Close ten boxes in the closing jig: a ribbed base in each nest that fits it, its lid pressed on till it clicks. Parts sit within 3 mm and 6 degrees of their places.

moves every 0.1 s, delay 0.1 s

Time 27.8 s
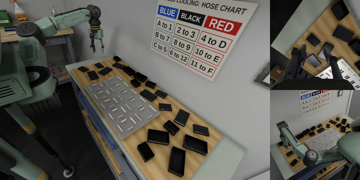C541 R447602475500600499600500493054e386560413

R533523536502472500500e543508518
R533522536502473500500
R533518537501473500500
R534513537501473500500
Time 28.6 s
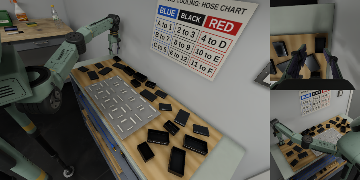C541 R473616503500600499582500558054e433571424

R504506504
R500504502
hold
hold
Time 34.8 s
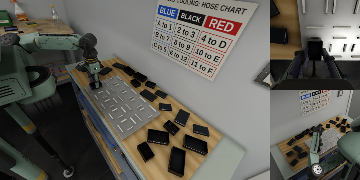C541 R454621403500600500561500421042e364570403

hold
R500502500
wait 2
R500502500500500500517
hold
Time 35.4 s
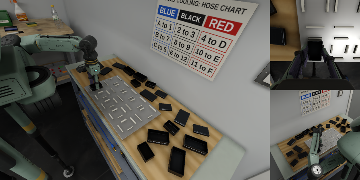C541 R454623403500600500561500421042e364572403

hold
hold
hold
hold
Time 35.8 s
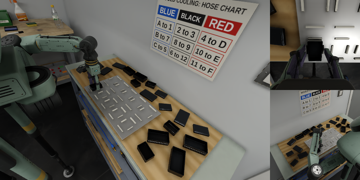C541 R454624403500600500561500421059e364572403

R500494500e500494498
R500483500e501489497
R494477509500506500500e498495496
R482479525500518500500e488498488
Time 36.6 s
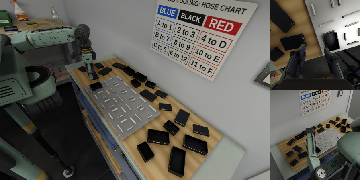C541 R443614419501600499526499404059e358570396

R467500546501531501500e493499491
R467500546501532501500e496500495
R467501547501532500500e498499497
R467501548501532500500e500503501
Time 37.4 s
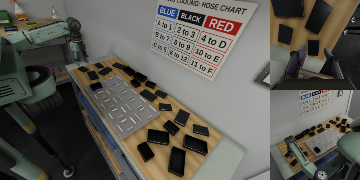C541 R418616456500600499447499415059e355573394

R498505504
R500503501
hold
hold
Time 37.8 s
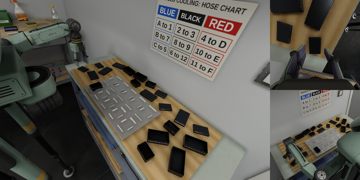C541 R417618458500600500444499417059e355574395

hold
R499506501
R499512501
R499518501
R500520501
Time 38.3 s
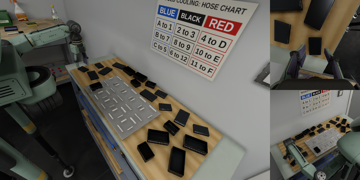C541 R417622458500600500444499417059e355576395

R500517500
R500512500
R500506500
R500502500
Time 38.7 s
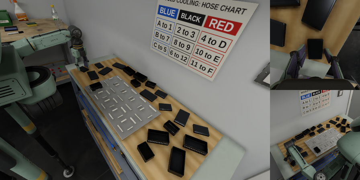C541 R416628458500600500444499417059e354580395

hold
hold
R500500500500500499479
hold
hold
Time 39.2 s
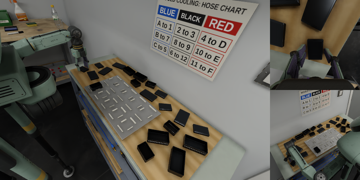C541 R417628458500600500444500417056e354580395

hold
hold
hold
hold
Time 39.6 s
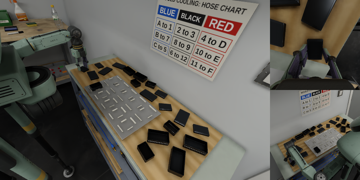C541 R417628458500600500444500417047e354580395

hold
hold
hold
R500491500e501490499
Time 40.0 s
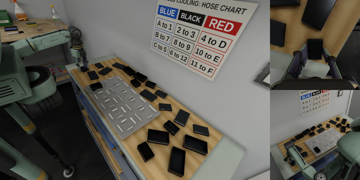C541 R417628458500600500444500417047e354580395

R501480499501499500500e501485498
R506469492501491501500
R512467482500482500500
R520475471500476500500e500481494
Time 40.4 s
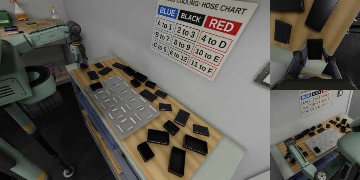C541 R418619456500600501452501412047e354575394

R526487463499473500500e499483493
R529496460499473500500e500485494
R530499458499473499500e501484494
R530500457499473499500e503484496
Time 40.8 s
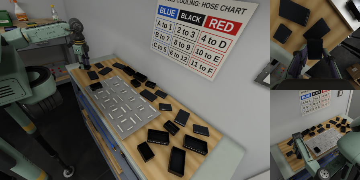C541 R429614440499600501488501401047e354568391

R530500458499473499500e505482497
R530500459499473499500e507480498
R530500459499473499500e508489505
R530501458499473499500e510495510
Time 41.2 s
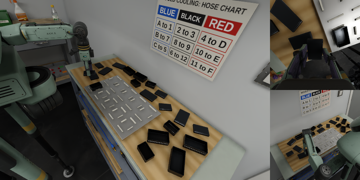C541 R441614422499600501528501404047e356559390

R530502459499474499500e513499515
R526504464499479499500e513504517
R521506471499486499500
R513507482499493500500
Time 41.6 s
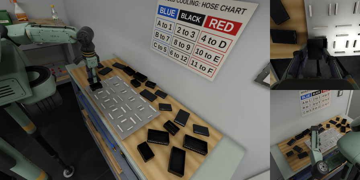C541 R452615406500600501558501419047e361558395

R505504493
R501503498
R500502500500500499500
hold
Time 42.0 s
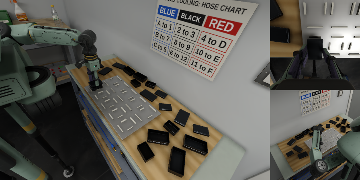C541 R454617403500600500561500421047e364558397

hold
R500503500
R499506499
R499509499
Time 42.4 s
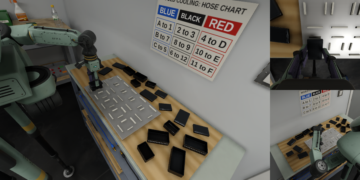C541 R454618403500600500561500421047e363558397

R500510500
R501510500
R500510500
R500509500
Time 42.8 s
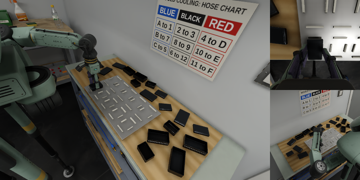C541 R454621402500600500561500421047e363560398

R500509500
R500506500
R500503500
R500502500
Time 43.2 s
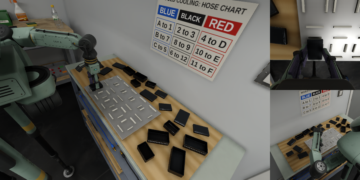C541 R454621402500600500561500421047e363560398

hold
hold
R500502500500500500517
hold
hold
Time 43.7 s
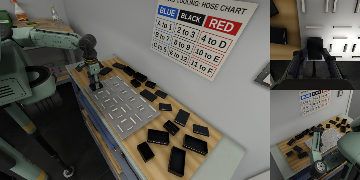C541 R454622402500600500561500421048e363560398

hold
R500500500
hold
R501495501
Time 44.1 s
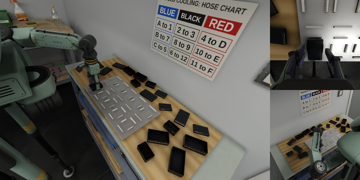C541 R454622403500600500561500421064e363560398

R502485502500501500500e503492498
R509481511500509500500e511493506
R521484524500521501500e523500521
R531491535500530501500e533508532
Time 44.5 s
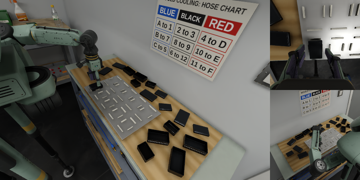C541 R456616406500600500554500416064e365558398

R534497539500532500500e536512532
R535499540500533500500e536513530
R534500539500533500500e537513527
R534501539501533500500e537511523
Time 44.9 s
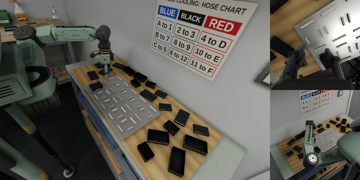C541 R471614422500600499509499400064e380563411

R534501539501533499500e537512520
R535500540501533499500e539511518
R535500540501533500500e541510516
R534501540502533500500e541508513
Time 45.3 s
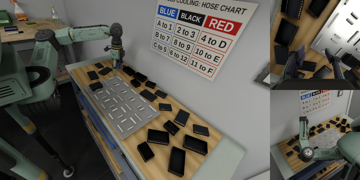C541 R486614438500600499462499407064e397568420

R534502540502533499500e542508511
R532504537501529499500e539507508
R527509531501521500500e534507505
R519510522502513500500e524506503
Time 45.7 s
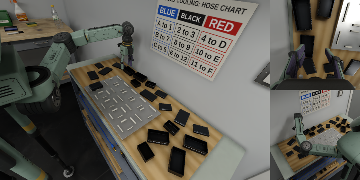C541 R500616453499600499426499432064e415571424

R510508512e510504501
R502505504501501499500
R500503501
R500502500
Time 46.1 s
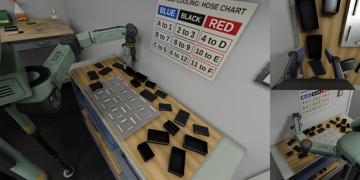C541 R504619457500600500421499439064e421573425

hold
hold
hold
R500506501500499500500
R500511501
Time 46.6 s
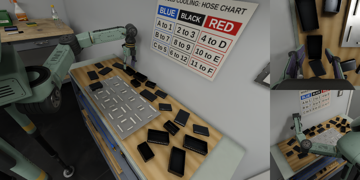C541 R504619457500600500421500439064e421573425

R500515501500499500500
R500514501
R500513500
R500510500
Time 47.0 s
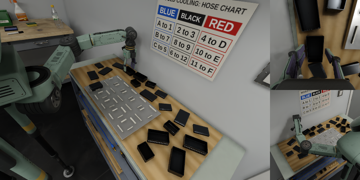C541 R504624458500600500422500438064e421576426

hold
hold
hold
R500500500500500500479
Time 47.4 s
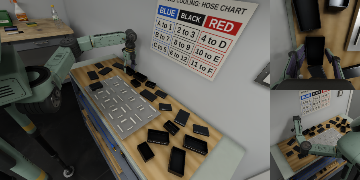C541 R504627458500600500422500437064e420578426

hold
hold
hold
hold
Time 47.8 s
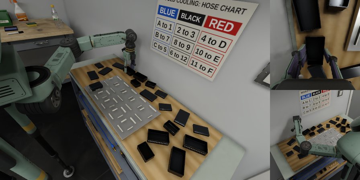C541 R504627458500600500422500437053e420578426

hold
hold
hold
hold
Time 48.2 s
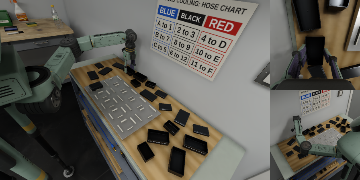C541 R504627458500600500422500437052e420578426

hold
R500489500
R500477498500502500500e500485497
R498469491500513500500
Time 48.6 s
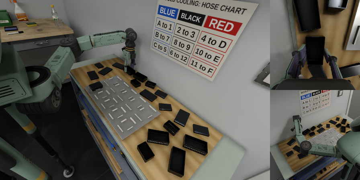C541 R504624458500600500422500438052e421577426

R496470483500524500500
R494477473500531500500
R492488465500533500500e484496498
R491495461500534500500e481491496
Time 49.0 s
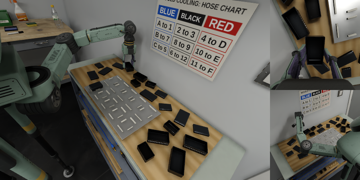C541 R502613449500600501405501469052e418572425

R491498460500534501500e482488495
R491500460499533501500e484493496
R491501460499533501500e486501498
R491501461499533500500e489505499
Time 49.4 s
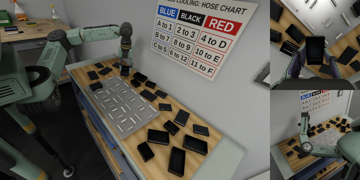C541 R498612432500600501402500518052e410568423

R491500461499533500500e490504499
R492501460499533500500e490492496
R492502461499532501500e492491496
R492505464499526501500e495500499
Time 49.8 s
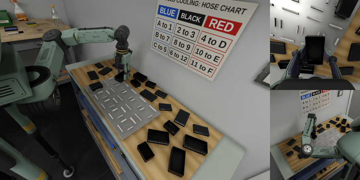C541 R493612416501600501422500562052e405568422

R493508470499519500500e497505500
R496507482499511500500e498505501
R499505493
R500504498
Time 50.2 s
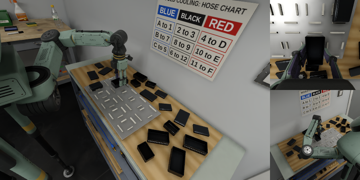C541 R491615405500600500439500579052e403568422

R500503500
hold
hold
hold
R500505500
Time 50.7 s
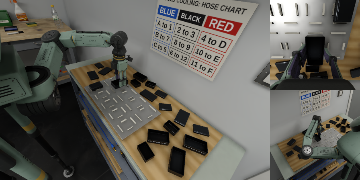C541 R491616405500600500439500579052e403569422

R500510500
R500514500
R500514500
R500513500
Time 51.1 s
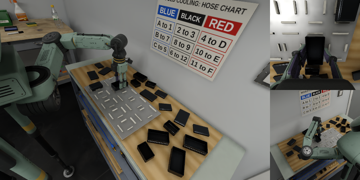C541 R491620405500600500439500579052e403571423

R500511500
R500507500
hold
hold
R500503500500500500515
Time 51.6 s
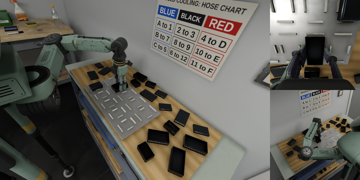C541 R491623405500600500439500579052e403574423

R500503500500500500509
hold
hold
R500494500
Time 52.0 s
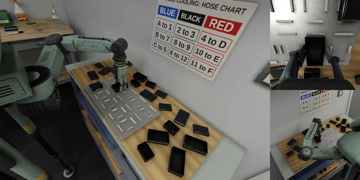C541 R491624405500600500439500579061e403574423

R500485500e499490498
R503480502500494500500e502484497
R508481506500483500500e507482497
R513487509500474500500
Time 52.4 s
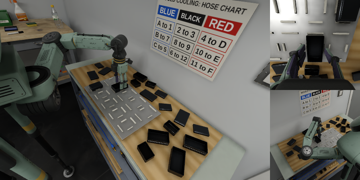C541 R491619405500600500436500577061e403570422

R516492511500470500500
R518496511500470500500e515489500
R519498511500469500500e515487499
R518499512500469500500e515489499
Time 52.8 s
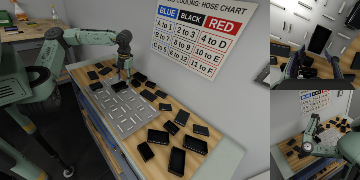C541 R498615410500600500411500545061e409565422

R518500512501469499500e515491499
R519501512501469499500e515492499
R519501512500469500500e517490498
R518501512500469500500e516495499
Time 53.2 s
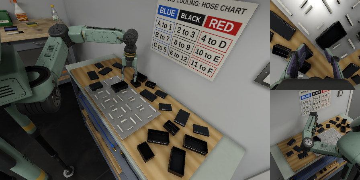C541 R506615414500600500400500500061e416561421

R518502512500469499500e517508504
R516504511500472499500e516512505
R514507509500477500500e513506502
R510508506501484500500e510501500
